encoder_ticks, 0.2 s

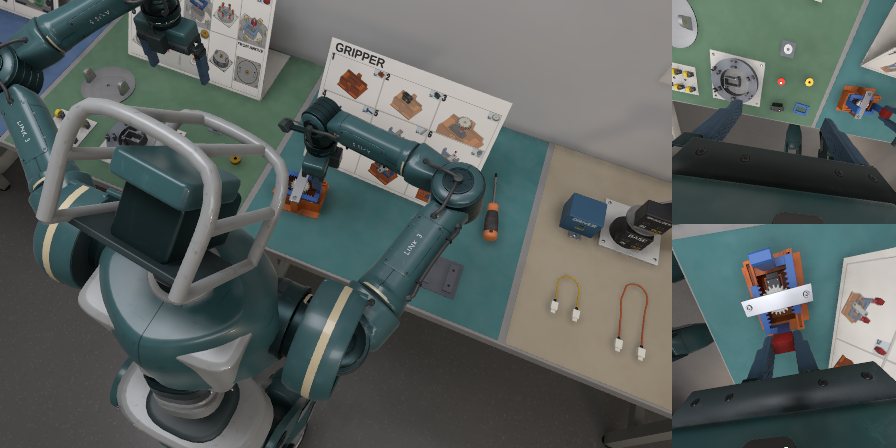R joints 100 19 -101 98 -81 81 -20, 433 -26 101, 0 1 -100, 99 12 0, 26. L joints 117 56 -92 94 -72 109 -138, 445 302 281, -1 0 -100, 1 -100 0, 110. Torso joints 329. Base. Camera -153 -279 1040, 46 16 -87, 40 -92 4
3188,2266,899,3158,1123,2966,1818,26,3381,2680,996,3120,1225,3287,477,110,329,0,0,2048

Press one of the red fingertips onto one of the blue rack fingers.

3191,2265,901,3156,1126,2970,1817,0,3381,2680,996,3121,1225,3287,477,110,329,0,0,2048
